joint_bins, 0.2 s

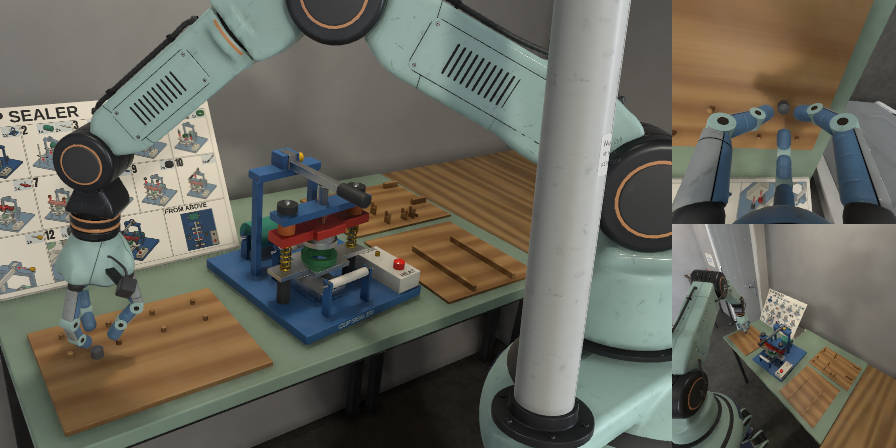R joints -45 53 75 -6 43 -17, 421 455 51, 3 7 -100, 42 90 8, 27, tips 0 -22 147, 19 11 146, -18 10 146. Torso joints 280. Base. Camera -325 650 571, 71 -56 -43, -60 -80 7

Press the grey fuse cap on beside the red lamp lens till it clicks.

128 130 127 128 127 128 48 128 128 128 128 128 128 128 128 128 128 128 128 128
